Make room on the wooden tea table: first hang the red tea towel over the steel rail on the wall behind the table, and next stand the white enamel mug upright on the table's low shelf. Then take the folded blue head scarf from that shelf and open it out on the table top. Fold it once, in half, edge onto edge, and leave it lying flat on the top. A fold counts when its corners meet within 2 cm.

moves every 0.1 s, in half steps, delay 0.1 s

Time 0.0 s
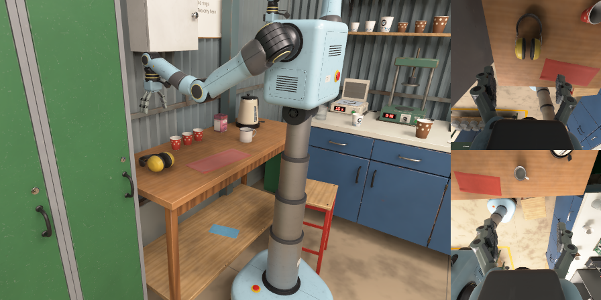C522 R563510702500600500559500581104e627441655 L419588596500600501560499580104e480554550

hold
R500494500 L500494500
R500482498e500484500 L500482500e500484500
R502468498e502468500 L502468500e500468500
R502454500e500458498 L502454498e500458500
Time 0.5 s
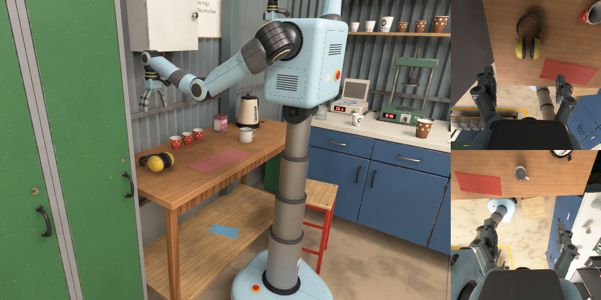C522 R563507702500600500559500581104e627440655 L419585596500600500560499580104e479553550

R502448500e497456496 L502448498e498456500
R500454498e500458498 L500454500e498456500
R500458498e500458500 L500458500e500458500
R500458500e500458500 L500458500e500458500
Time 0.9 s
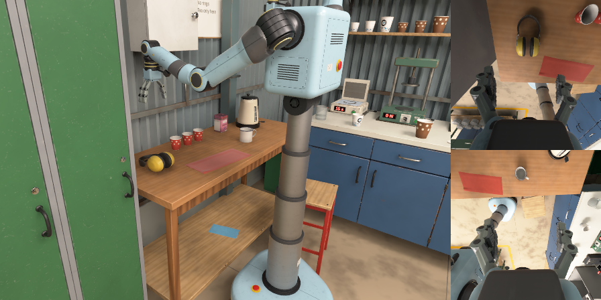C522 R563497702500600500559500581104e627430655 L419575596500600501560499580104e479544550

R502458500e500460500 L500458500e500458500
R502462500e500462502 L502462498e500462500
R500462500e500462502 L502462498e502462500
R500468498e501462504 L500468500e502462498
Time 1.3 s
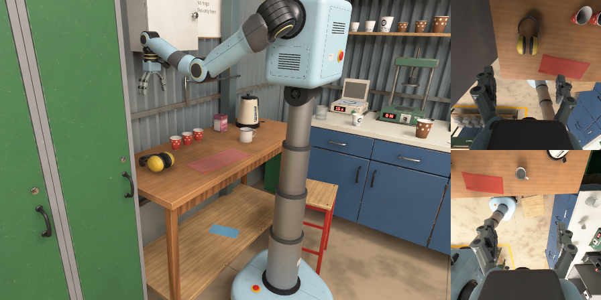C522 R563488702500600500559500581104e627421655 L419566596500600500560499580104e479535550

R500480498e503472504 L500480500e502472498
hold
hold
hold
